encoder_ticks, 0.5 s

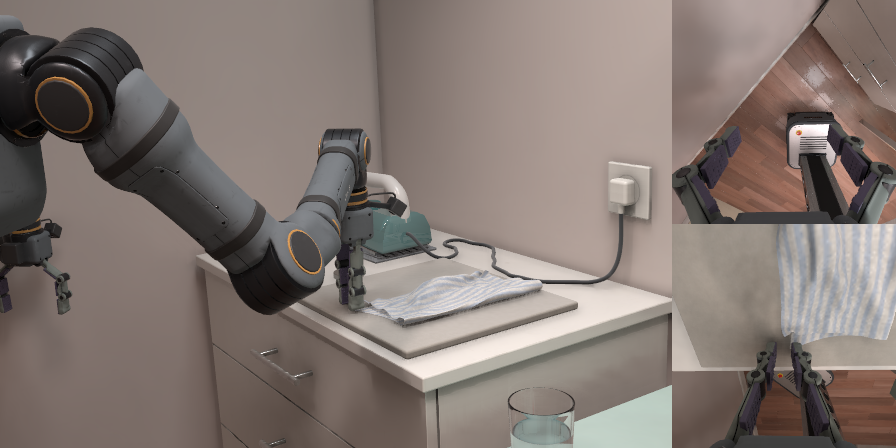R joints 19 31 92 34 -108 51, 503 -375 887, 4 3 -100, -76 -65 -5, 20. L joints 23 0 85 0 -107 0, 532 216 833, 0 0 -100, 0 -100 0, 106. Torso joints 736. Camera -759 -712 1312, 94 26 -23, 25 -96 -7
2261,2406,3095,2430,820,2626,20,2307,2047,3010,2047,828,2048,106,736

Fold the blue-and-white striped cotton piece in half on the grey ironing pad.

2276,2399,3065,2418,830,2609,20,2309,2047,3007,2046,828,2048,106,736
